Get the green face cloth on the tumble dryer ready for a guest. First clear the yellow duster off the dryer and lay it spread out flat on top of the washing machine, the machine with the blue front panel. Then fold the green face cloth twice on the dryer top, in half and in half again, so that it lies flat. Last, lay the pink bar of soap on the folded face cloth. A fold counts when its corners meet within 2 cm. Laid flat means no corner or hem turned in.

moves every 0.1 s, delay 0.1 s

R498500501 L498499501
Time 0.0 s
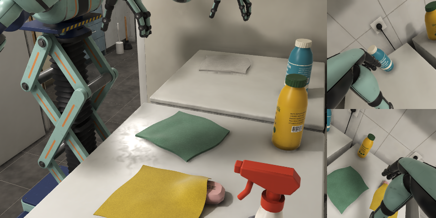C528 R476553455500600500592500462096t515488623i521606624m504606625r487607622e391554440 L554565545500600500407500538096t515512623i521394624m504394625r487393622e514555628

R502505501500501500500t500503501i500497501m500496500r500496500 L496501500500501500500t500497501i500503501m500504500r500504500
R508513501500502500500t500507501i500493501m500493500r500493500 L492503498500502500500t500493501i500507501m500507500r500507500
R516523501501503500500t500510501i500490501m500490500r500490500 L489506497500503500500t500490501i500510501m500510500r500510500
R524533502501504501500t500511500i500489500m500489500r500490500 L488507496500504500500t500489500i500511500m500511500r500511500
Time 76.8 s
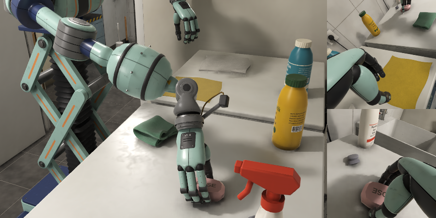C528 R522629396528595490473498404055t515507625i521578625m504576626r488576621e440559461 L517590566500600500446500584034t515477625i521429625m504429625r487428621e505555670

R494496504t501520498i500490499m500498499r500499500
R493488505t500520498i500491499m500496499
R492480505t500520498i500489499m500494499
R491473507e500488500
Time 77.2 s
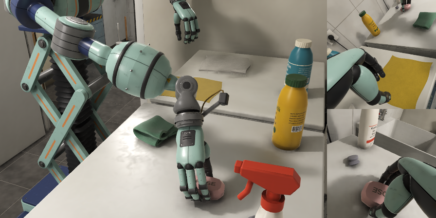C528 R521627396528595490472498404051t516511624i521576625m504577625r487576622e439558460 L517590566500600500446500584034t515477625i521429625m504429625r487428621e505555670

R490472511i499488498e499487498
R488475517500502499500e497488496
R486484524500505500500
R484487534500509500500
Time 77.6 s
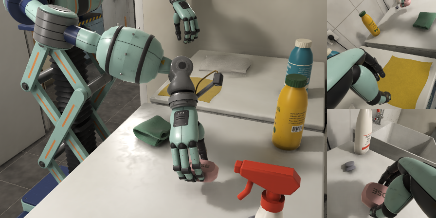C528 R518617401529595489470499405039t515518624i521570625m504574625r488575621e432550454 L517590566500600500446500584034t515477625i521429625m504429625r487428621e505555670

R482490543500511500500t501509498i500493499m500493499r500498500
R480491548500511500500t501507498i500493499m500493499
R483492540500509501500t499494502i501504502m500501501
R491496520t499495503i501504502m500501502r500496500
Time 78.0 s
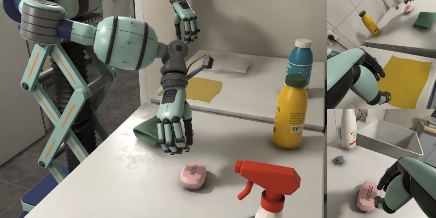C528 R511613419528595485457498410015t516533621i520560623m504566623r488573621e426546450 L517590566500600500446500584034t515477625i521429625m504429625r487428621e505555670

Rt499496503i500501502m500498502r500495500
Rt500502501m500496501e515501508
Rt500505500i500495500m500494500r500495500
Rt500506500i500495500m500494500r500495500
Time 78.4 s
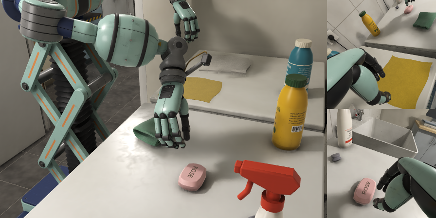C528 R510613421526595484455498411021t515528625i521562625m504565626r488568621e426545450 L517590566500600500446500584034t515477625i521429625m504429625r487428621e505555670

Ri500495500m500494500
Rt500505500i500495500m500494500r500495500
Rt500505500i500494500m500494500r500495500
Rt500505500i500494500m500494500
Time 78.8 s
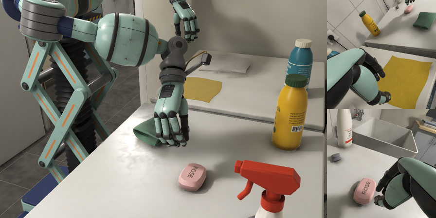C528 R510612421526595485455498411008t515534625i521556626m504558626r488563621e426544450 L517590566500600500446500584034t515477625i521429625m504429625r487428621e505555670

Rt500505500i500495500m500494500r500495500
R498498501500499500500t500499500i500504500m500503500r500498500
R498499500499497501500t499494500i500509500m500508500r500503500
R499499499499493502500t499490500i500515501m500512500r500508500
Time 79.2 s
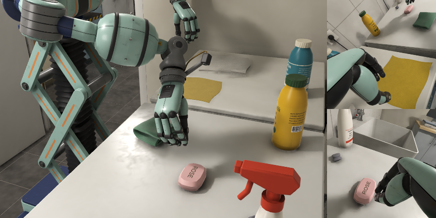C528 R510612421526595485456498410001t515538625i521553626m504555626r488558621e426544450 L517590566500600500446500584034t515477625i521429625m504429625r487428621e505555670

R500500498499488503500t500489500i500513500m500512500r500511500
R500500497499485503500t500488500i500512500m500512500r500511500
R499501496499484504500t500488500i500510499m500511500r500511500
R500501496499483504500t500488500i500511500m500511500r500511500
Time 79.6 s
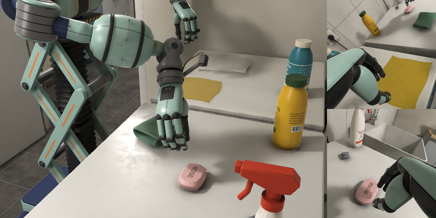C528 R510613420524596488473495404030t515525625i521570626m504570626r488570621e424544449 L517590566500600500446500584034t515477625i521429625m504429625r487428621e505555670

R500500496499483504500t500488500i500511500m500511500r500511500
R501500496498483505500t500488500i500511500m500511500r500511500
R501501496498483505500t500488500i500511500m500511500r500511500e506500502
R500501497499482504500t500488500i500511500m500511500r500511500
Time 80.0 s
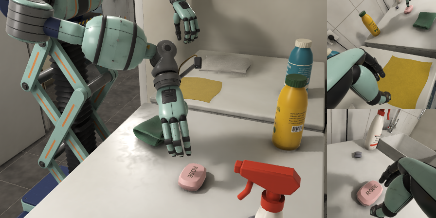C528 R511614418520598491498491400058t515510625i521583626m504583626r488584622e420544447 L517590566500600500446500584034t515477625i521429625m504429625r487428621e505555670

R500500497499483504500t500489500i500512500m500512500r500511500
R500500497499483504500t500490499i500510499m500510499r500510500
R500501497499483505500
R500502497499483505500t500497500
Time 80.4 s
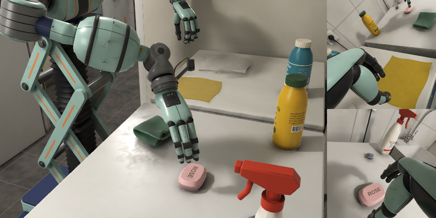C528 R512614417515599494525490404085t515497624i521597625m504597625r487597622e416543445 L517590566500600500446500584034t515477625i521429625m504429625r487428621e505555670

R501501496499483504500
R500501496499483504500e508501502
R500500497498483504500
R501500497498483504500
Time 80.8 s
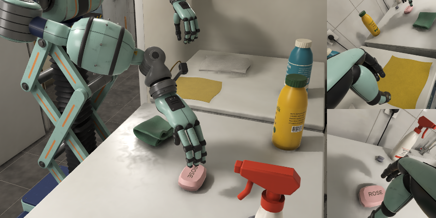C528 R513615415510599496549491413088t515495625i521598625m504598625r487599622e414542445 L517590566500600500446500584034t515477625i521429625m504429625r487428621e505555670

R500502497499483505500
R500501498499483505500
R500501498499483504500
R499502499499483504500
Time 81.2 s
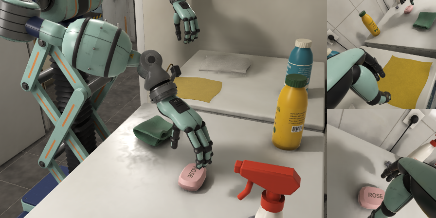C528 R514616413504600495570494429088t515495625i521599625m504598625r487599622e413542444 L517590566500600500446500584034t515477625i521429625m504429625r487428621e505555670

R499502499499482504500
R500501499499483504500
R500501500499484504500
R499502500499486504500
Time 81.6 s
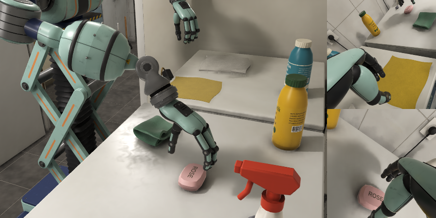C528 R514617412499600494586497449088t515495625i521599625m504598625r487599622e413543444 L517590566500600500446500584034t515477625i521429625m504429625r487428621e505555670

R499507499499491503500
R500512498499495501500e523512509
R500517499
R499519500500500500500
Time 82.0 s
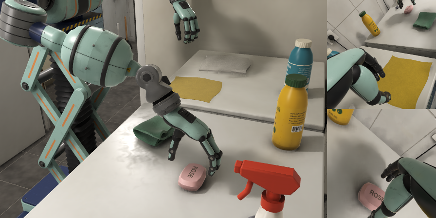C528 R515621410497600492592500461088t515495625i521599625m504598625r487599622e416545445 L517590566500600500446500584034t515477625i521429625m504429625r487428621e505554670

R499520501
R499516501
R498508502
hold
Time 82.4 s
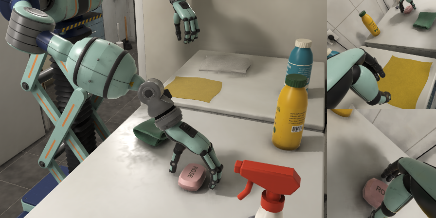C528 R515630410496600493592500460088t515495625i521599625m504598625r487599622e419550447 L517590566500600500446500584034t515477625i521429625m504429625r487428621e505554670

hold
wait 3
R497497502
hold
hold
